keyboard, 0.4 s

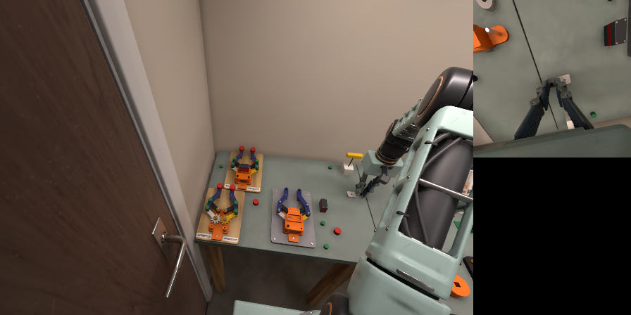R 468 699 489, 0 100 0, -99 0 14, 16. Base. Camera 1536, 0 73 69, 100 0 0

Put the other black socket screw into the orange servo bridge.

> d1 x16
